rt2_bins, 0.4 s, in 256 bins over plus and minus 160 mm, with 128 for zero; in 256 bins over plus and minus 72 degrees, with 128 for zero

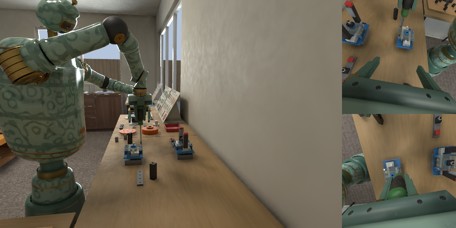R 411 67 990, -1 9 -100, 99 16 1, 29. L 397 241 940, 0 -71 -71, -100 0 0, 100. Base. Camera 455 -958 1216, 11 97 -20, 99 -11 1

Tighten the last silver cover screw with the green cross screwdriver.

0 128 128 137 128 128 196 255 128 128 128 128 128 128 23 128 128 128
